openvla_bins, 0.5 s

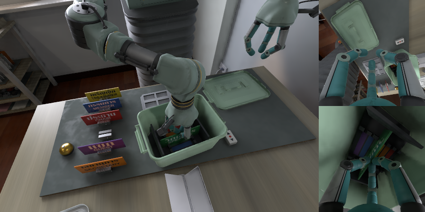R 71 85 539, 7 64 76, -36 -70 62, 5, tips 0 -13 147, 7 5 146, -8 5 146. L 315 -172 498, 7 64 76, 35 70 -62, 23, tips 0 20 146, 17 -10 146, -17 -10 146. Base. Camera 554, -7 -64 -76

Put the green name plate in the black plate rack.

128 128 128 128 128 128 24 128 123 128 132 131 128 126 130 128 128 128 128 128 128 128 42 128 128 128 128 128 128 128 128 128 128 128 128
